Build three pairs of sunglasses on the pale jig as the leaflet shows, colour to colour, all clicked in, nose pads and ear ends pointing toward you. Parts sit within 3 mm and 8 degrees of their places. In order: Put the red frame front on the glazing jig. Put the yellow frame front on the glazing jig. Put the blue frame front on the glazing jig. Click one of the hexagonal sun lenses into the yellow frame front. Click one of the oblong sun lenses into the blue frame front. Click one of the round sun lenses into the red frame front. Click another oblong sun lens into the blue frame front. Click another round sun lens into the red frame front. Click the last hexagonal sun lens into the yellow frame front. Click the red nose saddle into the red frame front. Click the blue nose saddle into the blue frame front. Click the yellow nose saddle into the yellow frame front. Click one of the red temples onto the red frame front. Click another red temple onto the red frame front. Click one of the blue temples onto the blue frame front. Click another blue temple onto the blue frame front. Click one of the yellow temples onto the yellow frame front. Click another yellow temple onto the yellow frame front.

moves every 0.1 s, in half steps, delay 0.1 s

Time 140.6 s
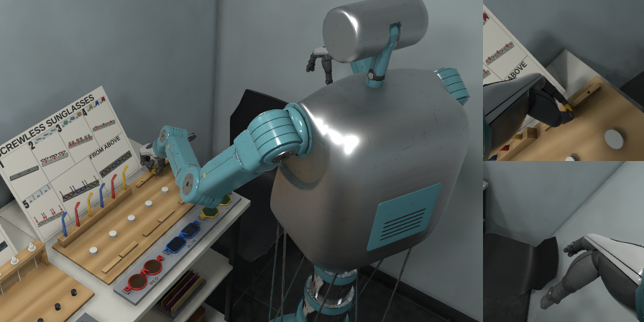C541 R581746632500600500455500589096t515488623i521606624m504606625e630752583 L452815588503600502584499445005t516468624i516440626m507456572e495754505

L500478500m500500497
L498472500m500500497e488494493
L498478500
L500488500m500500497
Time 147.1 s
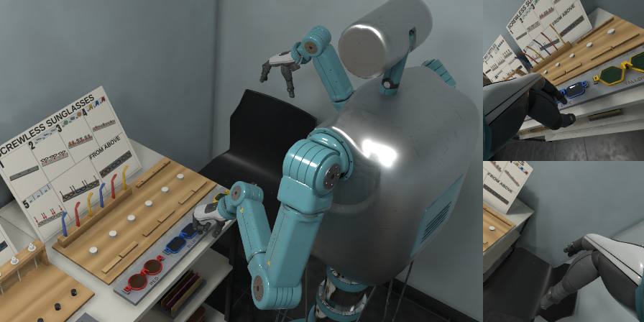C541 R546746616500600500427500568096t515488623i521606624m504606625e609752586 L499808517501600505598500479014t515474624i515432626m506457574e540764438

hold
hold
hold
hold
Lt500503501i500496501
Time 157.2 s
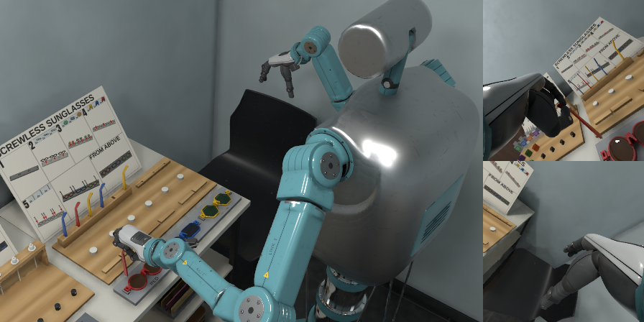C541 R546746616500600500427500568096t515488623i521606624m504606625e609752586 L448785476457587526573550453000t518464606i519446607m506455563e531734399

L501514492
L502506498
hold
hold
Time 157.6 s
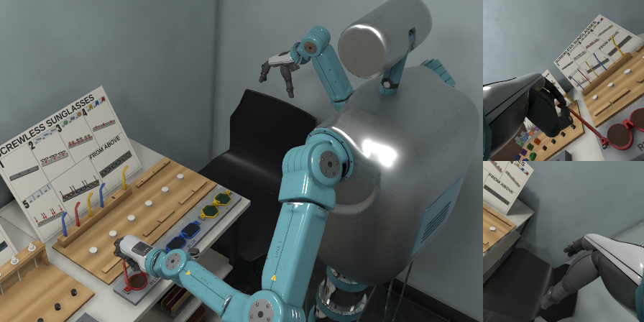C541 R546746616500600500427500568096t515488623i521606624m504606625e609752586 L448787472457587525573550453000t518464606i519446607m506455563e534735399

L502502500496498502500
L502504500494496504500
L502506500
L502508500
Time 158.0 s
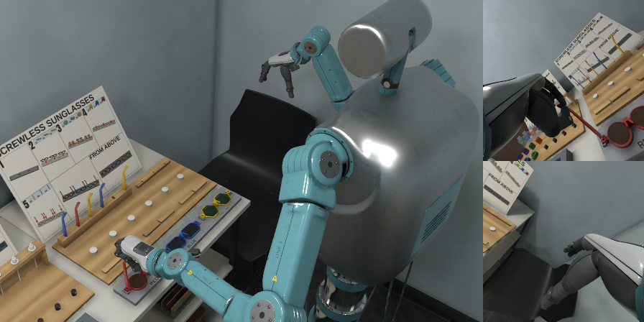C541 R546746616500600500427500568096t515488623i521606624m504606625e609752586 L449788472456587523573550453000t518464606i519446607m506455563e535736399

L500508500
L500508500
hold
L500502500
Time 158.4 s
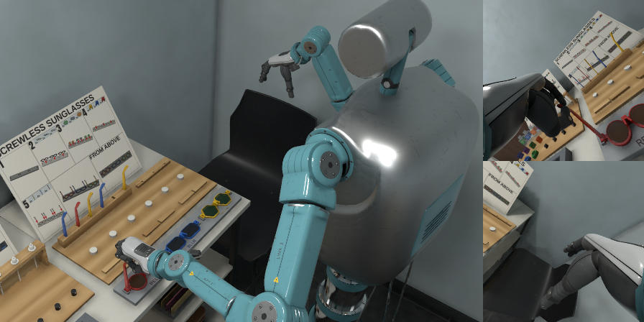C541 R546746616500600500427500568096t515488623i521606624m504606625e609752586 L449789472455586522573550453000t518464606i519446607m506455563e536737400

hold
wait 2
L500502500
L500504500
L500506500
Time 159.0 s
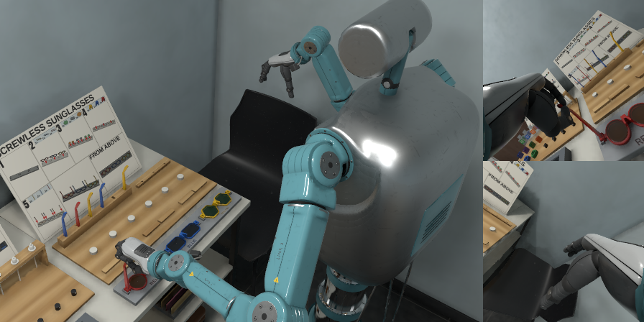C541 R546746616500600500427500568096t515488623i521606624m504606625e609752586 L449790472455587522573550454000t518464606i519446607m506455563e536738400

L500508500
L500508500
L500508500
hold
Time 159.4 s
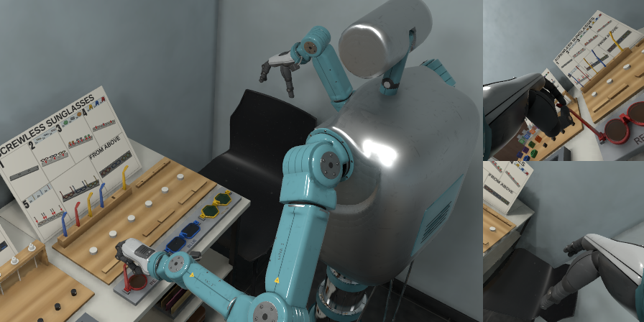C541 R546746616500600500427500568096t515488623i521606624m504606625e609752586 L449791472455586522573550454000t518464605i519445607m506455563e536738401

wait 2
Lt501498499
Lt500499500i500502500
L500502500t500501500i500499500
hold
Lt500502500i500498499
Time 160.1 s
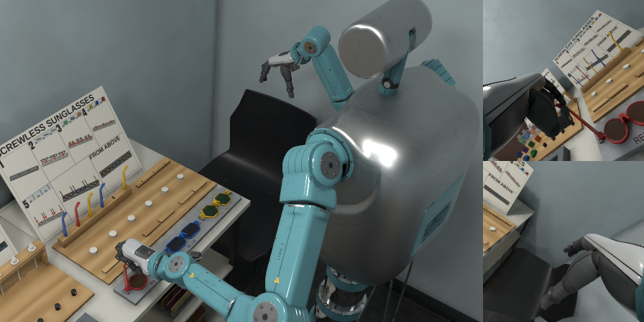C541 R546746616500600500427500568096t515488623i521606624m504606625e609752586 L449791472455587522573550454000t518464605i519445608m506455563e537739401

Lt500503500i500497500
Lt500505501i500496500
Lt500506502i499493501m500501505
Lt500503501m500501506
